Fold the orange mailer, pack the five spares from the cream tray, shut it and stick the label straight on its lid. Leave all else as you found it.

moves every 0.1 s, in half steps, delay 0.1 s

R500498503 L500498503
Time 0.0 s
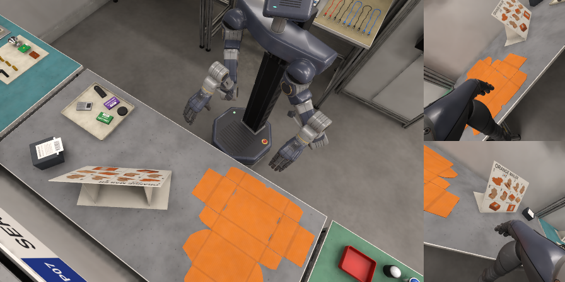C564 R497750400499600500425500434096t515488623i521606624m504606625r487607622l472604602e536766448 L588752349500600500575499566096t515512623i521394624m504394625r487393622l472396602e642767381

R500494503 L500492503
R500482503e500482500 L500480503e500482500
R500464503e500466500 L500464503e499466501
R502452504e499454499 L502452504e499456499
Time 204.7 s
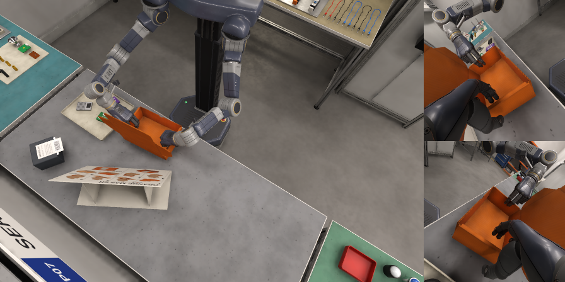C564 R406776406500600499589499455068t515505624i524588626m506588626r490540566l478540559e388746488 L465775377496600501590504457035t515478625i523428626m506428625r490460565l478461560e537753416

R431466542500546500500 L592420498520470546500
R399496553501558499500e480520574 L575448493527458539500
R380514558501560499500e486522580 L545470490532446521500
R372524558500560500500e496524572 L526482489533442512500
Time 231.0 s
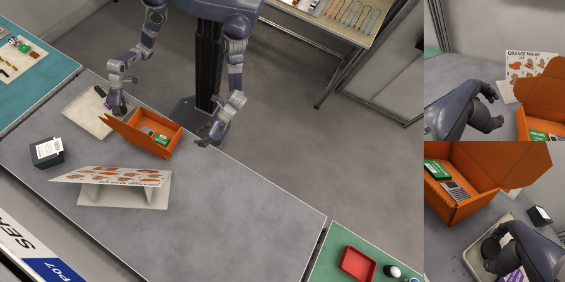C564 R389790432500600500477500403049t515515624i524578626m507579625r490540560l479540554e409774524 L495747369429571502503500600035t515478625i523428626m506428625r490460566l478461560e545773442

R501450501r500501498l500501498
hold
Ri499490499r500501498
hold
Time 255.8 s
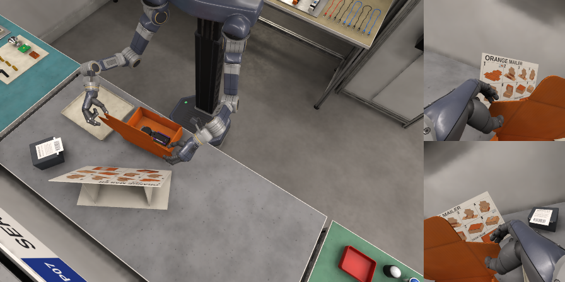C564 R386749390562553442432500427030t515524625i523569626m506569626r490540566l478539559e399764500 L463749351417553516519499598030t515476625i523431626m506431625r490460566l478461560e536767430

Rt500506500i500494500m500494500 Lt500495500i500507500m500505500
Rt500505500i500494500m500494500 Lt500495500i500507500m500505500
Rt500505500i500494500m500494500 Lt500495500i500507500m500505500
Rt500505499i500493499m500494499 Lt500496500i500507500m500505500
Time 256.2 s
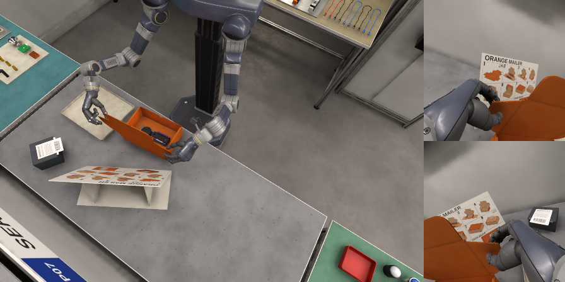C564 R386749390562553442432500427016t515531625i523561626m506561626r490540566l478539559e399764500 L463749351417553516519499598017t515470625i523439626m506437625r490460566l478461560e536767430

Rt500505500i500494500m500494500 Lt500495500i500507500m500505500
Rt500505500i500494500m500494500 Lt500495500i500507499m500505500
Rt500504500i500495500m500495500 Lt500495500m500506500
Rt500505500i500495500m500495500 Lt500495500m500506500
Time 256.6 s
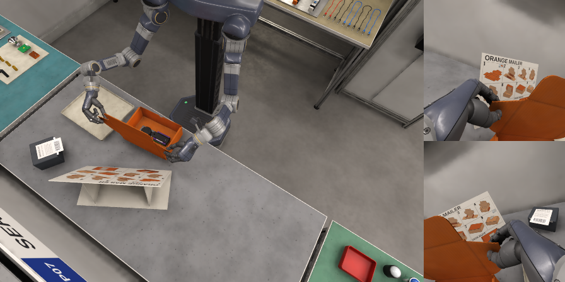C564 R386749390562553442432500427003t515536625i524554626m506554626r490540566l478539559e399764500 L463749351417553516519499598004t515464625i524447626m506443626r490460566l478461560e536767430

Rt500504499i500498499m500498499r500500499 Lt500495500m500506500
Rt501511496i499495498m500495497r500500497l501500498 Lt500494498i499504499m500502498l501500499
Rt502517493i498493496m499493495 Lt501488495i498507497m500504496r500500497l501500497
Rm499492495r500500497l501500497 Lt502483493i498510496m499506495
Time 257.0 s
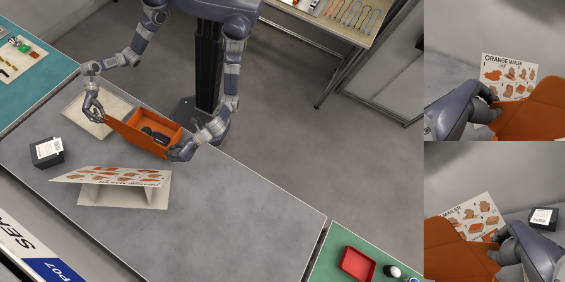C564 R387749390562553442432500427000t515538624i524552625m506553626r490540565l479539558e399764500 L463749351417553516519499598000t515462625i524448626m506447626r490460566l479461559e536767430

Rt502517494i498492497m499491496r500500497 Lr500500497
R505498510500510500500r500500497l501500498 L505496510500490500500t502484494m499507497r500500497l501499497
R515498522500526500500r500500497l500500498 L508496527500474500500i497510496
R527496530500536500500r500500497l500500498 L507494542499464501500r500500497
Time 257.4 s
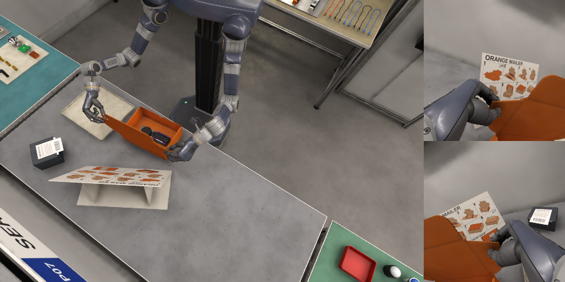C564 R387749391559553439428500431000t515539624i524551625m506553626r490540561l479539556e403767502 L463749352416553512513499599000t515461624i525449625m505447625r490460562l479460556e535769434

R535496530500538500500 L503494547499462501500r500500497l500500498
R540498524500538500500m499490494r500501497l500501498 L495496547500462500500
R543500518500538500500 L485498546500462500500m500509495r500499497l500500498
R548500510501538499500 L478498545500464500500
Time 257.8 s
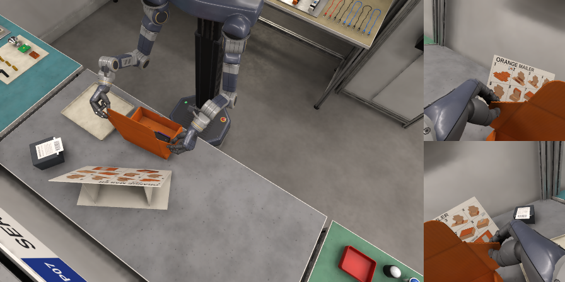C564 R392748397537554424410499455000t514540624i524551626m506554626r490540558l479540553e414774505 L465748360417553485482500598000t514460623i525449626m505446625r490460559l479460553e533775445

R552498502500538500500t504514495i497490496r500501499l500501498 L470498544500464500500
R551498498500538500500 L468498541500462500500t503485495i496512495m500506497r500499499l500499499
R549498494500536500500t502515494i497488495m500493497r499501499e513496468 L464496535500462500500e473496497
R548500490500536500500t501516494i497489496r499501499e506488459 L463498531500462500500t502484494m500503499r500499499e468490484
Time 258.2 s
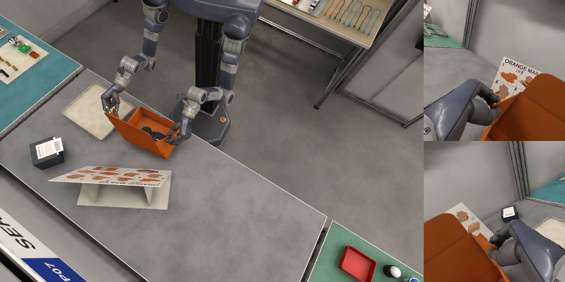C564 R399748397516554417402500481000t516539624i524553626m505551624r490541557l478541551e419775503 L462748366423553464458499591000t516461624i525447626m506449624r490459557l479460552e529777449

R548500484500538500500 L459498527500462500500
R548506495500528500500 L469504534500472500500
R546516518t499516494r500502499l500501500 L493516546r499499499l500499499
R542530537 L509528552500502500500
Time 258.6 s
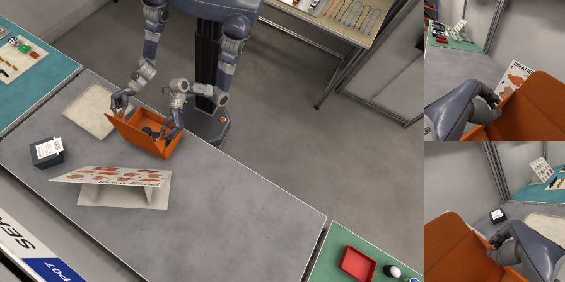C564 R406748397490553416401499511001t517539624i524556627m505553626r490542556l478541551e422774496 L457748372437553443433499574001t517462624i526444627m507447625r490458556l478459551e523776449

R540538542501494499500 L513536553
R537544537 L512544549
R531550531t499514495i497484494 L510548542
R528556526 L507554537
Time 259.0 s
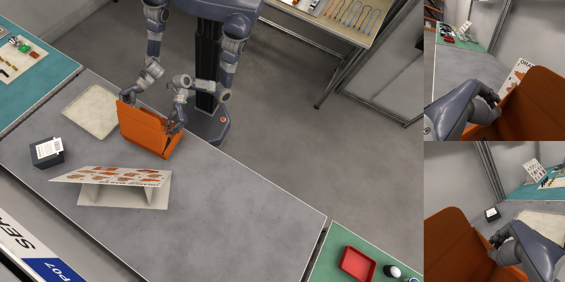C564 R411754406490552415401499511001t517539624i524558627m506553626r490543556l478542551e427778504 L461754381437552442432500574001t517461624i526443627m507447625r490457556l478458551e528779458

R526560525 L504558534t500485494i494518493
R523562519 L501560528
R520564513 L499562521
R513556507504492498500 L502552513503508497500t500484494m500501499
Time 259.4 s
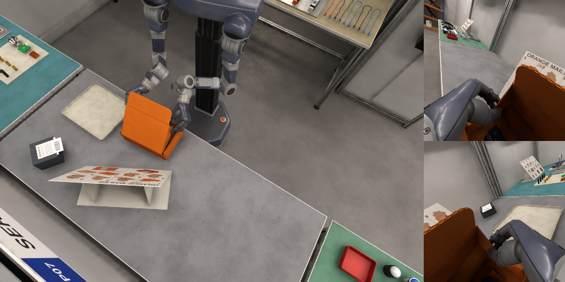C564 R414766413490552415401499511000t516539624i525557627m505552625r490543556l478542551e437781521 L464766388437552443433499574001t517462624i525444627m506449624r490457556l478458551e537781472

R503532503504486498500m500494497 L503530503501514499500
R496516502501480499500 L506512497501518499500t500483494m500499501
R492510503501480499500 L507508496501518499500
R494508503501484499500t499517494i496484494m500495498 L505506494501514499500
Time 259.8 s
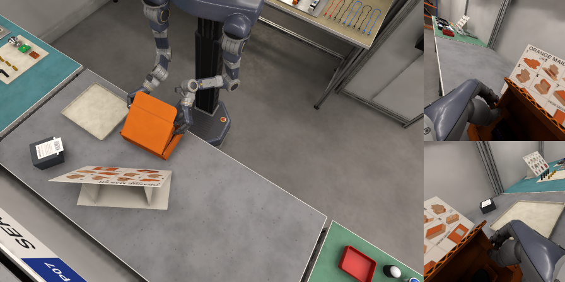C564 R414771415497553415400499503002t516537625i525556627m506551625r490543556l478542551e443781528 L467772389433553448439500579001t516462624i525445627m506449624r490457556l478458551e540781479

Ri495483493
hold
L494502503500504500500
hold
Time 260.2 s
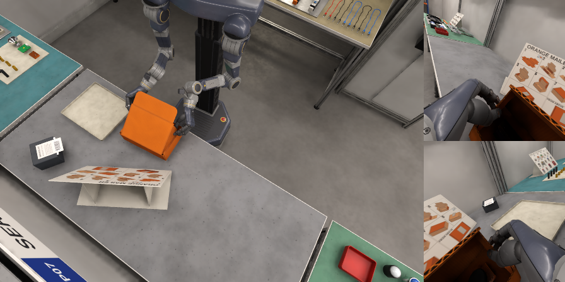C564 R413772415500553415400499499002t516537625i524555627m506552625r490543556l478542551e444781529 L467772388431552450442500581001t516462624i525445627m506448625r490457556l478458551e541781481

L494502503501504499500
hold
hold
L494496497t501491497i498509497
L496490496501506499500t500499500i500501500m500501500
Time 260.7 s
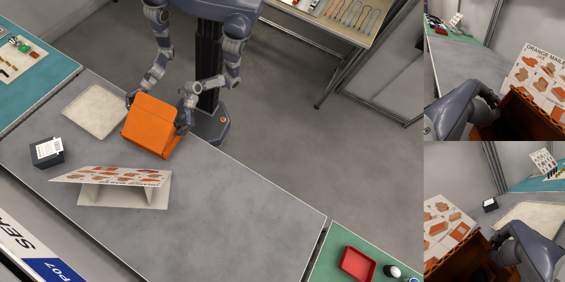C564 R413772415500553415400499499002t516537625i524555627m506552625r490543556l478542551e444781529 L467772388431553451442500582001t516462624i525445627m506448625r490457556l478458551e541781480

L506486503t500501500i500498500m500498500
L517482514t500502500i500497500m500496500
L535470530500498500500t500502499i500496499m500495500
L551460536501496499500t500506499i499490499m500491500r500501502l500501501
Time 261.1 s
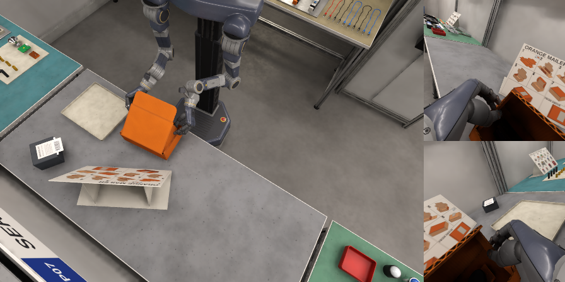C564 R413772415501553415400499499001t516537625i524554626m506551625r490543556l478542551e444781529 L469768389430553453444500583009t515468625i525443627m506445625r490457556l478458551e542781483

Rt498517493m500497498 L565460527507504490500t500508498i499488499m500488500r500502506l501503503
L577464511513512480500t500504498i499491500r500501505l500501504
L574468506515518475500t500502499i500497500r500501503l501502504
L565470506513518477500t500498500r500500502l501501506
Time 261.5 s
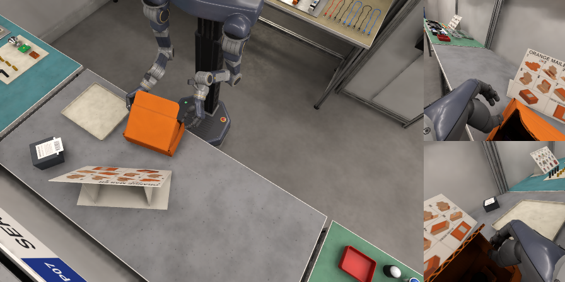C564 R414772415501553415400499498000t516537624i523553626m506551625r490543556l478542551e444781529 L482761394433561457446500584028t515476624i524432626m506434625r490459560l478460553e542780486

L540480504509512484500r500500502
L513492504r500500502
Lr500500502
Lr500500502
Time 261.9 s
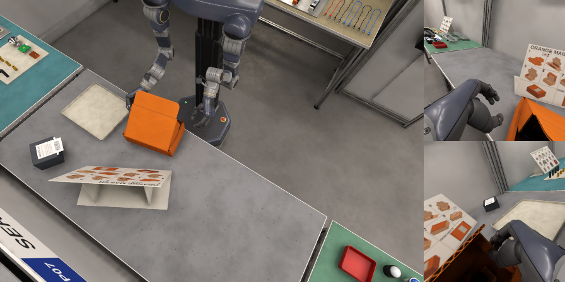C564 R413772415502553415400500498000t515537624i523553626m506551625r490543556l478542551e444781529 L491758395437571468454499589027t515474624i524432626m506433625r490459563l479461559e539781480

Lr500500502
Lr500500502
Rm500498500 L499500501
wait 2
L494468500502518489500t500504500i499495499m500495500
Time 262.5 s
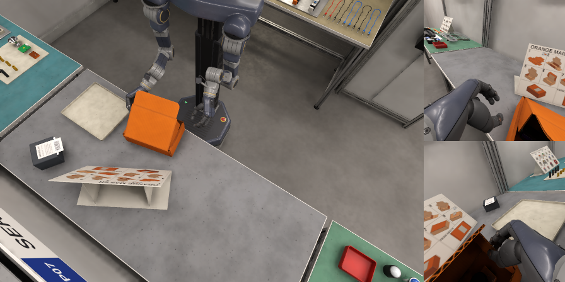C564 R413772415502553415400500498000t515537624i523553626m506551625r490543556l478542551e444781529 L491758395437571468454500589027t515474624i524432626m506433625r490459566l479461559e539781480

L490436499506536479500t500513500i499487499m500487500
L490432499506538476500t500521501i500479500m500479501
L493456502504526484500t500521500i500479500m500479500
L499474504503514491500
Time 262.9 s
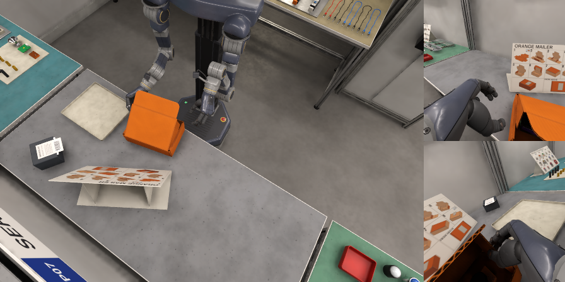C564 R413772415502553415400500498000t515537624i523552626m506551625r490543556l478542551e444781529 L489746395442580485476501597065t515493625i524413626m506413626r490459566l479461559e530778453

L499482504503510494500
L496484502501508496500e500486462
L497484500500508494500e504484463
L499484501500510494500e504482463
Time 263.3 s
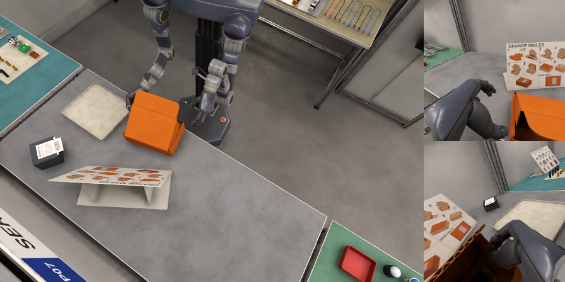C564 R413772415502553415400500498000t515537624i523553626m506551625r490543556l478542551e444781529 L489743396445583489483501599078t515499624i524407625m506407625r490459566l479461559e530775444

L489464498494512500500e528472444
L480448495492512503500e580450414
L492472500498510496500e633430413
L514512508509506487500e639430444
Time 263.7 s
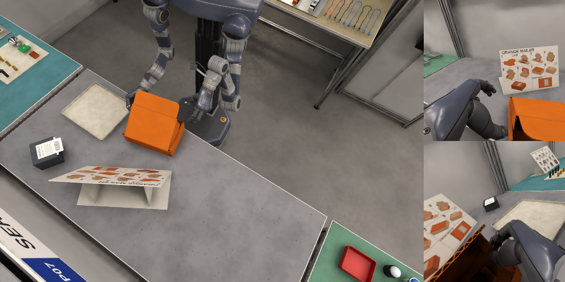C564 R413772415502553415400500498000t515537624i523552626m506551625r490543556l478542551e444781529 L486736395446584491491505600078t515499624i524407625m506407625r490459566l479461559e546764428

L517514508511504488500e581452469
L504494504505508494500e525470476
L490484505501512496500
L461490516486526492500e515472481
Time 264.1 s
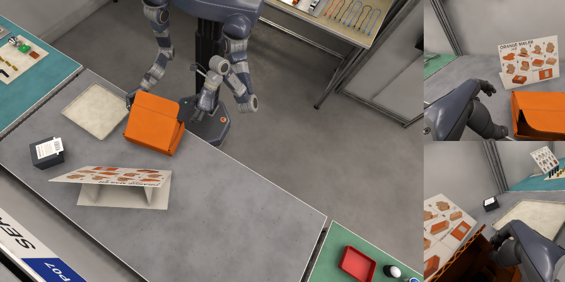C564 R413772415502553415400500498000t515537624i523553626m506551625r490543556l478542551e444781529 L488736396452588498497500600078t515499624i524407625m506407625r490459566l479461559e556756422

L430500531467542488500e521472487
L415510541459552489500e507490496
L408516546457552490500e489504500
L403522554464536483500e447490472
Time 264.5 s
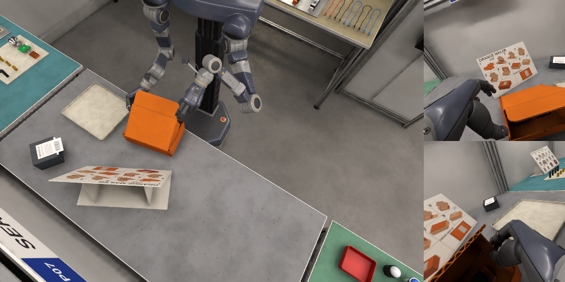C564 R413772415502553415400500498000t515537624i523553626m506551625r490543556l478542551e444781529 L471738403458590490533526591078t515499624i524407625m506407625r490459566l479461559e558752420

L400524566471518478500e400468448
L430526561481506482500e408474461
L469526545491500489500e447492486
L494516524e479502499
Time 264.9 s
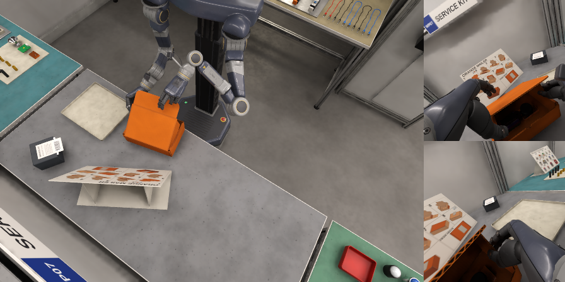C564 R413772415502553415400500498000t515537624i523552626m506551625r490543556l478542551e444781529 L457744414468593479543534584078t515499624i524407625m506407625r490459566l479461559e542748412

L502506510e494502500
hold
hold
R503496500503486500500t498514495i498489495m500499499 L500504527500486500500
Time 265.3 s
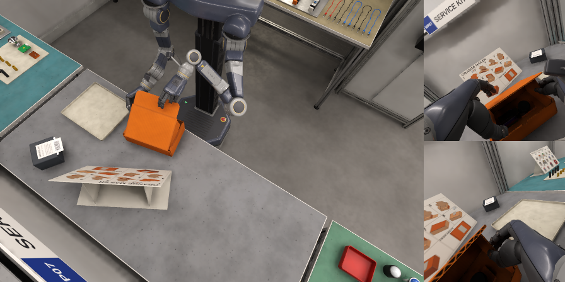C564 R413772415502553415400500498000t515537624i523552626m506551625r490543556l478542551e444781529 L457745416469593479543533584078t515499624i524407625m506407625r490459566l479461559e540748412

R503488506501476501500t499505499i499496499m500499500 L499508548500474500500e423462477
R502474530t500499500i499500500m500501500 L499504537500482500500e445454477
R495462555500494500500t500498500i499501500m500502500 Le481476491
R474466552507484501500t500498500i500503500m500504500 L504500504500498500500
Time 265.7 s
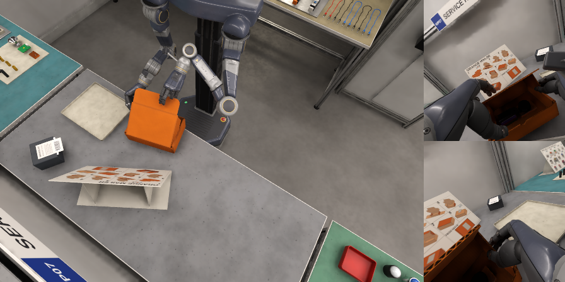C564 R413767421511554416401500487005t515533625i523554626m506552625r490543556l478542551e449780534 L457746422472593475533533588078t515499624i523407625m506407625r490459566l479461559e529742409

R446478537514470502500t500498499i500505500m500505500 L503500503
R433480528516462504500t499492499i500513500m500514500r500499502l500500502 Lr500501500
R433482519516458504500t499483498i500518499m500520500r500498506l501498505 L496502504e500492494
R447486489517450497500t499474498i500523499m500522500r500498504l501497506 L499512513501500496500e496450475
